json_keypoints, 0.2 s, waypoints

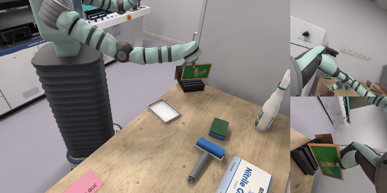R 648 -225 152, 56 16 -82, -13 99 10, 0, tips 13 33 104, 17 42 105, 5 42 105. L 502 40 494, -31 -93 -20, -83 37 -41, 81, tips 13 10 103, 18 -89 104, 3 -89 105. Camera 304 -1065 635, 8 78 -62, 99 -10 0
{"right": {"points": [581.2, -244.0, 249.8, 649.1, -234.9, 150.8, 646.5, -215.2, 152.8], "thumb": [13.1, 33.3, 103.6], "index": [17.2, 41.5, 105.2], "middle": [4.5, 41.9, 104.9]}, "left": {"points": [539.0, 151.7, 517.8, 459.9, 58.5, 473.0, 543.8, 21.7, 514.6], "thumb": [12.7, 10.3, 103.3], "index": [17.8, -89.0, 104.3], "middle": [3.4, -89.5, 105.3]}}

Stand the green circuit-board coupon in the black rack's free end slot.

{"right": {"points": [581.1, -244.6, 250.1, 649.1, -235.6, 151.2, 646.5, -215.9, 153.2], "thumb": [16.0, 54.7, 93.1], "index": [16.4, 26.3, 98.1], "middle": [3.5, 35.3, 101.5]}, "left": {"points": [538.8, 151.6, 517.9, 459.8, 58.4, 473.1, 543.7, 21.6, 514.6]}}
